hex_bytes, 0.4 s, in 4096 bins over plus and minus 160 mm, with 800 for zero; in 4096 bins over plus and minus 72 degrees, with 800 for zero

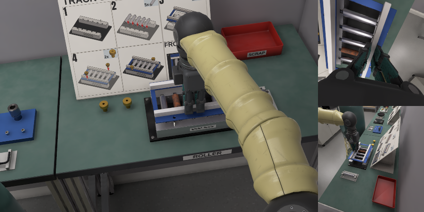R 36 756 675, -1 100 -1, 13 -1 -99, 12. Camera 1700, -5 74 67, 100 7 0

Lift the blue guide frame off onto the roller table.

68383B77E800800800FEF
